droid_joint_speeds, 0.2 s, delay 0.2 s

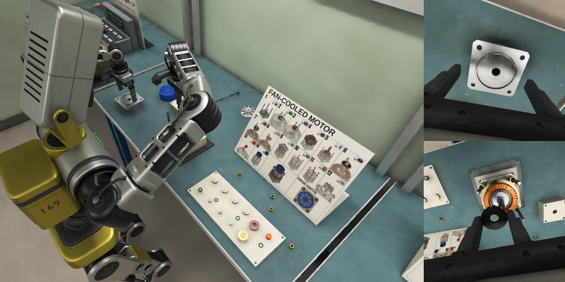R joints 115 1 -100 73 -63 89 -111, 439 54 224, -1 0 -100, 0 100 0, 42. L joints 113 84 -118 104 92 -85 23, 377 439 82, 0 0 -100, -7 100 0, 110. Torso joints 429. Base. Camera 23 -614 863, 43 53 -73, 77 -64 0

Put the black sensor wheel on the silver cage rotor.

[0.00, -0.03, 0.00, -0.03, 0.00, 0.00, 0.00, 0.68, 0.00, 0.00, 0.00, 0.00, 0.00, 0.00, -0.01, 0.00, 0.000, 0.000, 0.000, 0.00]
